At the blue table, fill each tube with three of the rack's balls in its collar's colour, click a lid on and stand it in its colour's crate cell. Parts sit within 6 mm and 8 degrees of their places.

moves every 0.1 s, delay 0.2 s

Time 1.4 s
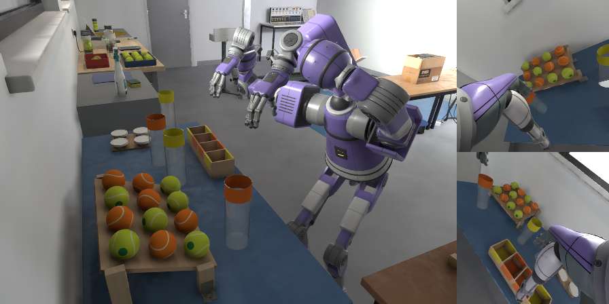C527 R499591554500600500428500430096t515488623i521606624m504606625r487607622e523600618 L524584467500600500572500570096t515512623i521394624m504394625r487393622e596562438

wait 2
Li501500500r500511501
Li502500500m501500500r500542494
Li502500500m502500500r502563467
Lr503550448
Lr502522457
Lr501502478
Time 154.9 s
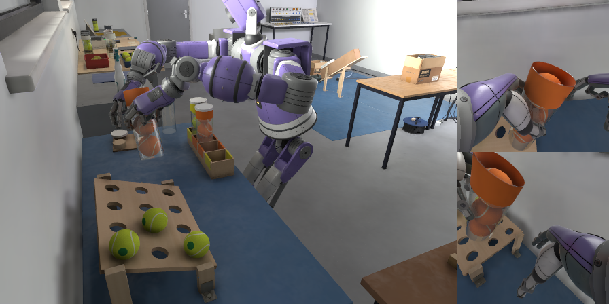C527 R416601504515597480432496426092t515493625i524600625m507600625r490540566e431560608 L435588472471588538582503557067t516494624i523412626m506412625r490457555e543560454

B497476500
Lt500468495i499515499 B497478500
B498480500
B498482500
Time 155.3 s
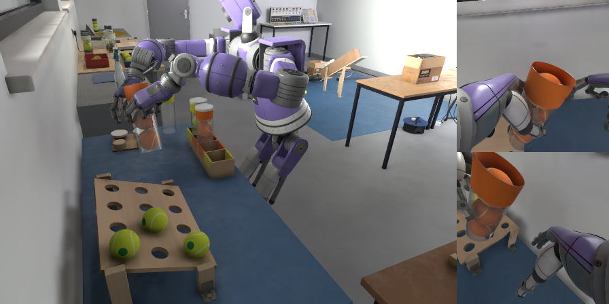C527 R413601514515597480433496426092t515493625i524600625m507600625r490540566e428560618 L432588482471588538582503557067t516494624i523412626m506412625r490457555e540560464

B498485500
Lt502469496i499514499 B498488500
B499491500
Lt502471497i499513500m500515498 B499493500
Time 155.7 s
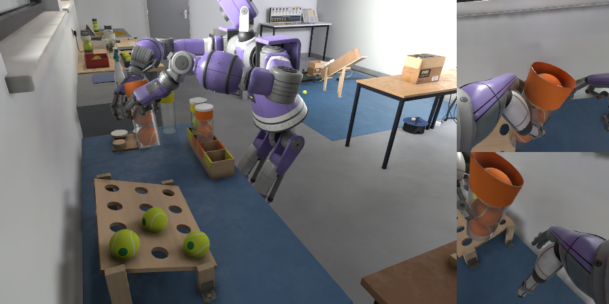C527 R411601521515597480432496426092t515493625i524600625m507600625r490540566e427560625 L430588489471588538582503557067t514494624i524413626m506412625r490457555e538560471

B499496500
hold
hold
Lt503468495i499514499m500516497
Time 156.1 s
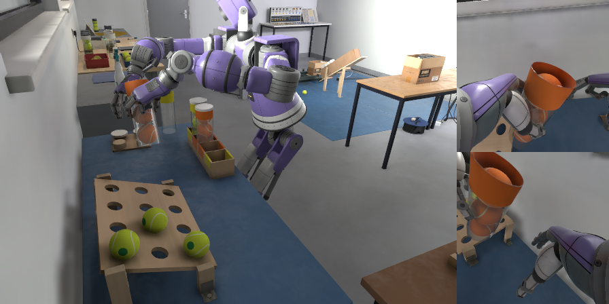C527 R411601524515597480432496426092t515493625i524600625m507600625r490540566e426560627 L429588492471588538582503557067t514494624i524413626m506412625r490457555e538560473

Lt504466495i498515499m500517497
hold
hold
Lt502467495
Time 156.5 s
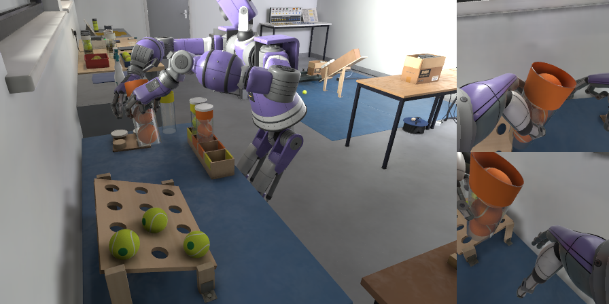C527 R411601524515597480432496426092t515493625i524600625m507600625r490540566e426560627 L430588491471588538582503557067t515494624i524413626m506412625r490457555e538560473

hold
hold
R497502505 L498503505t502469496i499514500m500516498
R494504511501499501500 L495507511502499501500
R487508522501497502500 L490514520503499502500t501470496
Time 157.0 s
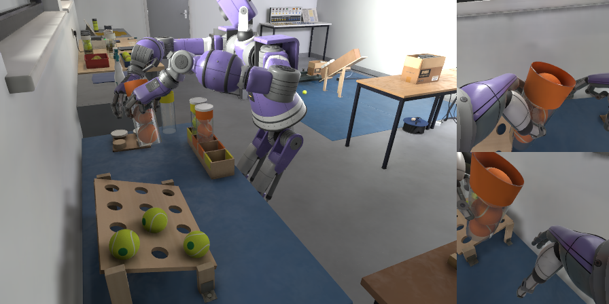C527 R411601524515597480433496426092t515493625i524600625m507600625r490540566e426561627 L430588492470588538582503557067t516494624i523413626m506412625r490457555e537560473

R482512531502496502500 L485520528504498503500t501469496m500516497
R478516539503495502500 L482525537505498504500t501467495i499515499m500517497
R476516542503494503500e500505534 L481527539506497504500t502467495
R475516543503494503500e501504534 L480529540506497504500
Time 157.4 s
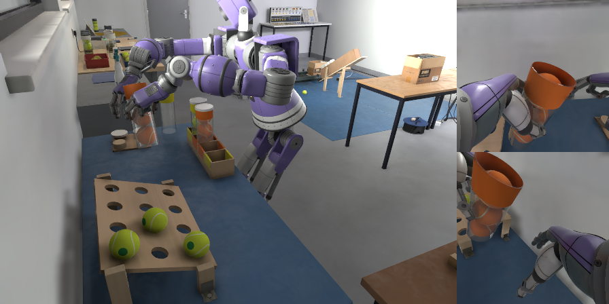C527 R405605534514598483436496423092t515493625i524600625m507600625r490540566e425564638 L424595502467585542581503559067t515494624i524412626m506412625r490457555e531564473

R475517544503495503500e502506531 L480529541507497505500
R475518544503495503500e504508530 L480529541506498505500t502468495m500516497
R474516544503494503500e506507530 L479528541506498505500
R475517543503494503500e506507525 L480529540506497504500t502469496i498514499
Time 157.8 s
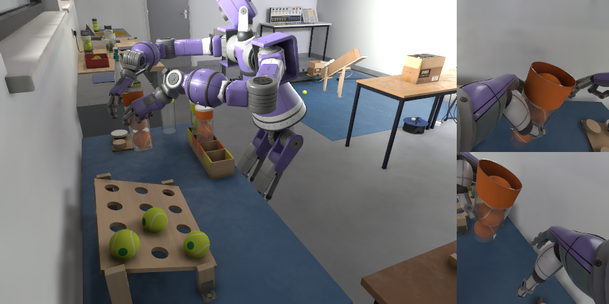C527 R394613553510599489443496418092t515493625i524600625m507600625r490540566e426566652 L416608519460578548578502562067t515494624i524413626m506412625r490457555e520573476

R475518543503495503500e506507523 L481529540506497504500
R475517544503495503500e506507521 L481529539506497504500t502471497i499513500m500515498
R475517544503495503500e506508518 L483529535506497504500
R474517545503494503500e506507515 L487525526504498503500t502472497i499512500m500514498
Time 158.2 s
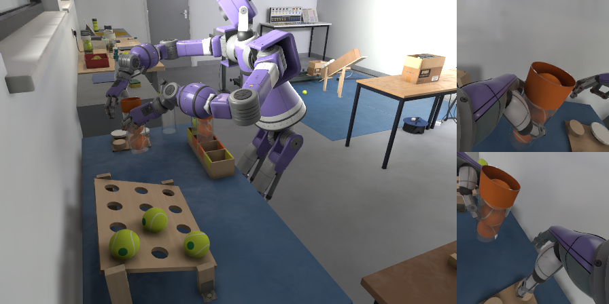C527 R383620572506600493450497414092t515493625i524600625m507600625r490540566e429569662 L407620537454571553576501565067t515494624i523413625m506412625r490457555e508586484

R475517543503494503500 L492522516503499502500t502471497i499513500m500515498
R477516540503495503500 L496522508t502468496i499514500
R481513534502496503500 L499521503i499514499m500516497
R486509525502497502500 L500518501t502466495i498515499m500517497e500508504
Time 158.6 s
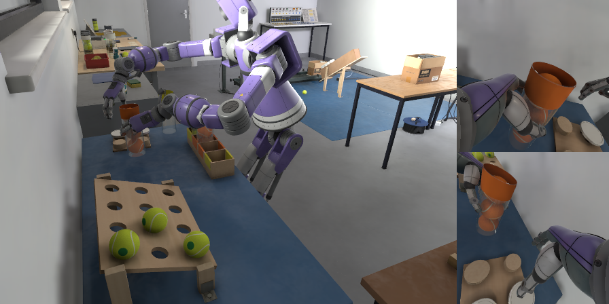C527 R372627591503600497457499410092t515493625i524600625m507600625r490540566e431573667 L402631547450566556574500567067t515494624i524413626m506412625r490457555e504596491

R491507516502498501500 L500514501e500506503
R496503507 L500507500e500503502
Lt502467495e501501501
Lm500516497
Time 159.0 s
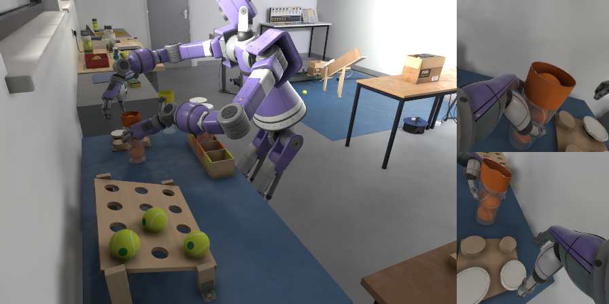C527 R367631600500600500461500408092t515493625i524600625m507600625r490540566e432574668 L401637547450566556574500567067t516494624i523413626m506412625r490457555e505598493

L500502500
Lt501469496i499514500
R500504499
R500511499 Lt501470496i499513499m500515497
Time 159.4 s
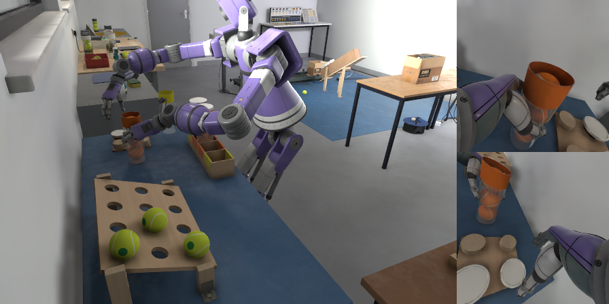C527 R367631601500600500461500408092t515493625i524600625m507600625r490540566e432574668 L402637547449566556574500567067t516494624i523413626m506412625r490457555e505598493

R500522499 Lt501469496
R501530498
R501535498
R500535499e501514492 Lt500471497i499513500m500515498
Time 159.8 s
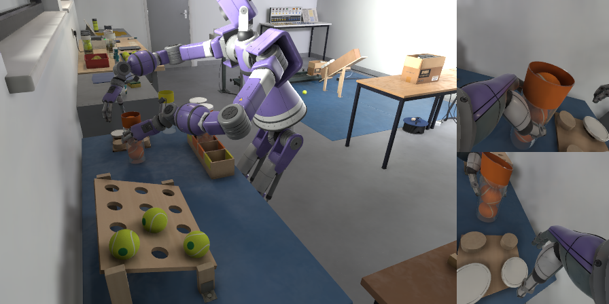C527 R367638600500600500461500408092t515493625i524600625m507600625r490540566e432578666 L402637547449566556574500567067t516494624i524413625m506412625r490457555e505598493

R501532500e501512492
R500525500e501511493 Lt500473497i499512500m500514498
R500518500e501509494 Lt500472497
R500514500 Lt500470496i498513500m500515498
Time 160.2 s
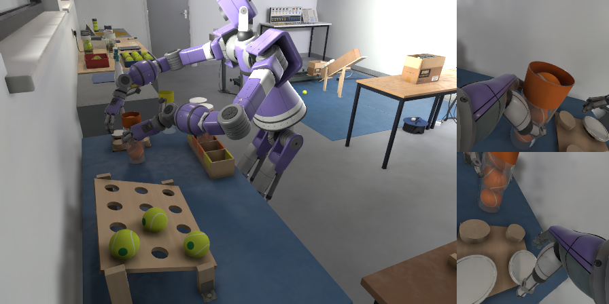C527 R367651600500600500461500408092t515493625i524600625m507600625r490540566e432584663 L402637547450566556574500567067t516494624i524413625m506412625r490457555e505598493

R499506500
hold
hold
Rt500501499i500496500m500497500 Lt500469496i499514500m500516498
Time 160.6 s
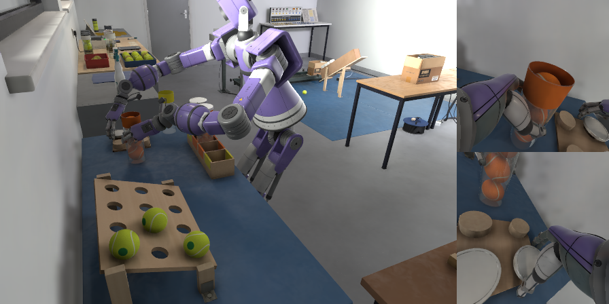C527 R367656600500600500461500408092t515493625i524600625m507600625r490540566e433586661 L402637547450566556574500567067t516494624i524412626m507412625r490457555e505598493

Rt500507499i500490500m500491500
Rt500511499i500488500m500487500
Rt500511500i500494500m500495500
Rt500503500i500498500 Lt500468495i498515499
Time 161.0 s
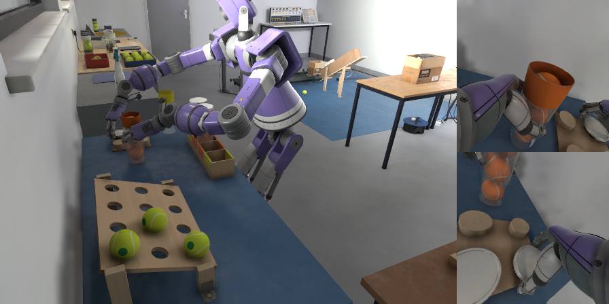C527 R367656600500600500461500408078t515499624i524592625m507592625r490540566e433586661 L402637547450566556574500567067t516494624i524412626m507412625r490457555e505598493

Rt500514501i499492501m500494500r500500499
Rt501527500i499485501m499487499r500500497
Rt502537497i498480500m499482498
R500499500r500500497 L500501500t500470496i498514499
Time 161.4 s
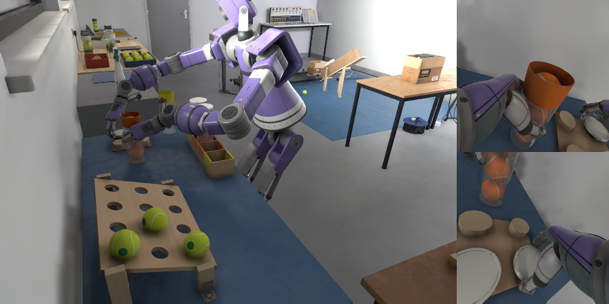C527 R367656600500600500461500408075t514501624i524591625m506591625r490540564e433586661 L402637547450566556574500567067t516494624i524412626m507412625r490457555e505598493

R500494500t503536496r500500497 L500496500t500471497i498513500m499515498
R500487499 L500489500t500473497i499512500
R502474497500499500500r500501497 L499477500t501474497m500514498
R505463494500497500500 L500470500t502473497e495484493
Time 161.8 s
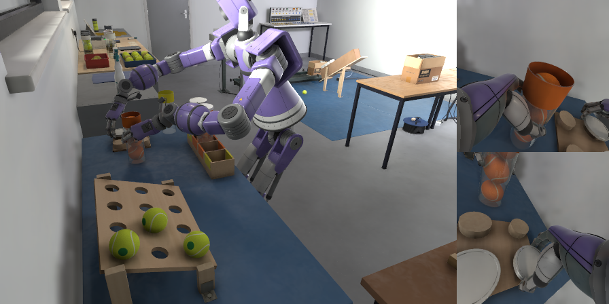C527 R367653600500600500461500408074t515502624i524591625m506591625r490540561e433584663 L402636547450566556574500567067t515494624i523412626m506411625r490457555e505598492

R511456487500493500500t502536496i499480499r500501497 L500482500498500500500t502472497m500515498
R516456480500489500500e496480503 L500503500497500499500
R518454476500487500500e495479499 L500515500
R519456476500487499500r500501499e495481495 L500518500
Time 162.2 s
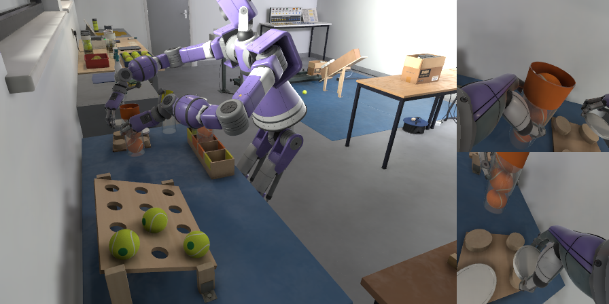C527 R371636595499600500470500405074t515502624i524591625m506591625r490541557e431577666 L402630547450568554574501567067t515494624i524412626m506411625r490457555e503594491

R520456476500487499500 L500517500
R520455475500488499500 L500514500t502471497i498513500
R520456475500488499500 L500508500
R519457475500488500500
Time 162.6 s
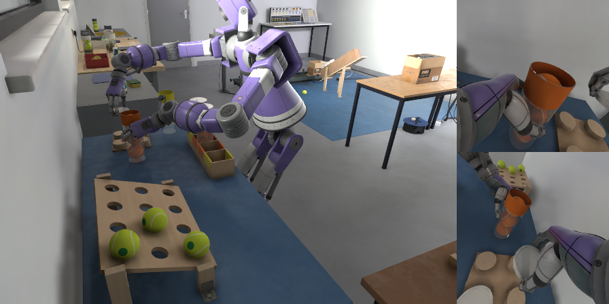C527 R380617584500600500488500401074t515502624i524591625m506591625r490542556e429569663 L401637547450568554574501567067t515494624i524412626m506411625r490457555e504598493

R520460472500487500500 Lt501470496i499514499m500516497
R521462468500487499500e494482475 Lt501468495i499515499m500517497
R522469464500486499500e494483469 Lt501467495
R523476460500486500500e495487465 Lt501468495
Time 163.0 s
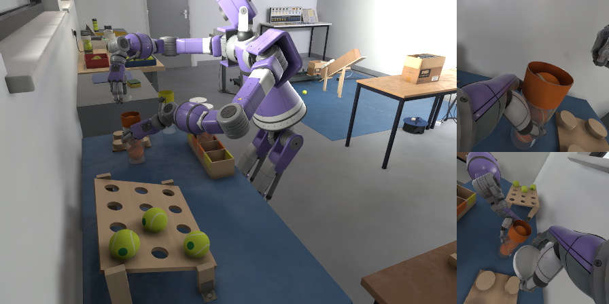C527 R388600572500600500507500400074t515502624i524591625m506591625r490542556e427562654 L401637547450568554574501567067t516494624i524412625m506412625r490457555e504598493

R523486456500486500500e497494460 L500501500t501469496
R522496455500487500500e499497458 Lt500470496i499514500m500516498
R517514464499490500500e500506468 Lt500471497i499513500m500515498
R510527478499494500500e501513483 Lt500472497
